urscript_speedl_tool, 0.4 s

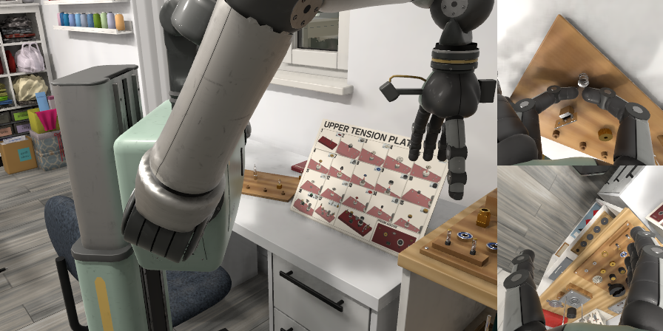R 280 253 629, 0 100 0, 11 0 99, 126, tips 0 -75 145, 23 74 147, 0 74 147, -23 74 147. L -179 617 1613, 0 100 0, 99 0 13, 4, tips 0 12 129, 23 -102 129, 0 -10 130, -23 -101 131. Base. Camera 629, -1 35 94, 100 4 0

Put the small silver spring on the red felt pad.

speedl(in_tool([0.000, 0.000, 0.000, 0.00, 0.00, 0.00]), a=5) # right
rq_move(0) # right
set_thumb([0.000, 0.000, 0.000]) # right
set_index([0.000, 0.000, 0.000]) # right
set_middle([0.000, 0.000, 0.000]) # right
set_ring([0.000, 0.000, 0.000]) # right
speedl(in_tool([-0.001, 0.000, -0.018, 0.00, 0.00, 0.00]), a=5) # left
rq_move(248) # left
set_thumb([0.000, 0.000, 0.000]) # left
set_index([0.000, 0.000, 0.000]) # left
set_middle([0.000, 0.000, 0.000]) # left
set_ring([0.000, 0.000, 0.000]) # left
set_base([0.000, 0.000, 0.000])
